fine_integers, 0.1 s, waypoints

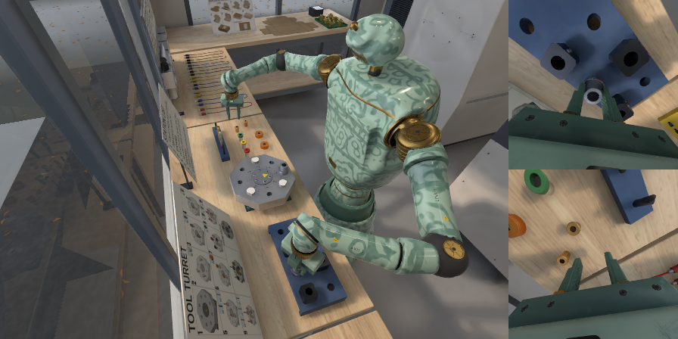R 478 -476 858, 1 0 -100, 94 -35 1, 42. L 480 375 879, 0 0 -100, -51 86 0, 30. Base. Camera 674 628 1621, -18 -66 -73, -96 29 -3
47802,-47622,85831,25765,17845,67,4184,48047,37526,87913,-8285,30253,52,2970,0,0,0

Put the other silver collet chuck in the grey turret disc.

47802,-47596,85813,25826,17734,59,4184,48080,37277,92120,-8396,30259,-25,0,1,6,3
